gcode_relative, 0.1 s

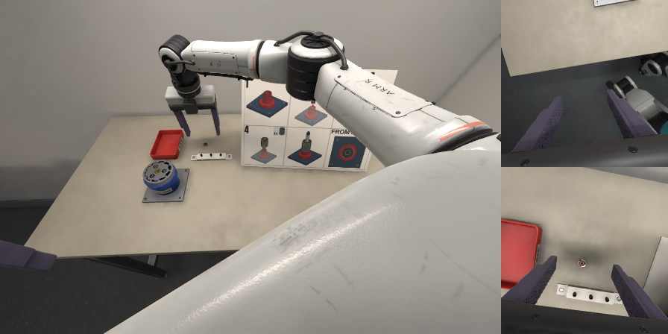R 631 -132 65, 11 -6 -99, -45 -89 0, 93. L 361 260 174, 0 0 -100, -48 -88 0, 75. Base. Head -30 53. Camera 134 -37 490, 52 -30 -80, -50 -86 0

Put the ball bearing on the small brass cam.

T1 G91 G1 X0.5 Y-0.4 Z-0.1 A0.2 B0.1 C0.3 S93.5
